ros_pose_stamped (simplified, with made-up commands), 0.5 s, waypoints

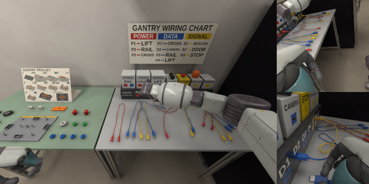R 806 -186 49, 42 -5 -91, -13 -99 0, 4, tips 25 38 133, 28 69 137, 9 56 79. L 296 413 143, -22 -13 -97, -51 86 0, 11, tips 24 -36 133, 26 -81 135, 8 -54 93. Base. Head 0 37. Camera 203 1 607, 80 0 -60, 0 -100 0
right_pose: {position: {x: 0.8059, y: -0.1862, z: 0.0490}, orientation: {x: 0.974, y: -0.064, z: 0.216, w: 0.014}}
right_gripper: {position: 0.0039}
right_thumb: {thumb_x: 0.0247, thumb_y: 0.0379, thumb_z: 0.1332}
right_index: {index_x: 0.0283, index_y: 0.0689, index_z: 0.1367}
right_middle: {middle_x: 0.0087, middle_y: 0.0555, middle_z: 0.0788}
left_pose: {position: {x: 0.2961, y: 0.4132, z: 0.1428}, orientation: {x: 0.262, y: -0.956, z: 0.033, w: 0.126}}
left_gripper: {position: 0.0115}
left_thumb: {thumb_x: 0.0242, thumb_y: -0.0357, thumb_z: 0.1333}
left_index: {index_x: 0.0261, index_y: -0.0809, index_z: 0.1351}
left_middle: {middle_x: 0.0085, middle_y: -0.0542, middle_z: 0.0934}
base: {forward: 0.0000, left: 0.0000, turn_left: 0.000}
head: {pan: 0.000, tilt: 0.647}

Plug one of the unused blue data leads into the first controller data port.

right_pose: {position: {x: 0.8369, y: -0.1867, z: 0.0415}, orientation: {x: 0.973, y: -0.073, z: 0.217, w: 0.017}}
right_gripper: {position: 0.0000}
right_thumb: {thumb_x: 0.0268, thumb_y: 0.0578, thumb_z: 0.1238}
right_index: {index_x: 0.0309, index_y: 0.0492, index_z: 0.1242}
right_middle: {middle_x: 0.0088, middle_y: 0.0548, middle_z: 0.0794}
left_pose: {position: {x: 0.2956, y: 0.4130, z: 0.1426}, orientation: {x: 0.262, y: -0.956, z: 0.033, w: 0.125}}
left_gripper: {position: 0.0114}
left_thumb: {thumb_x: 0.0241, thumb_y: -0.0358, thumb_z: 0.1333}
left_index: {index_x: 0.0257, index_y: -0.0804, index_z: 0.1353}
left_middle: {middle_x: 0.0084, middle_y: -0.0543, middle_z: 0.0938}
base: {forward: 0.0001, left: 0.0000, turn_left: 0.000}
head: {pan: -0.003, tilt: 0.647}
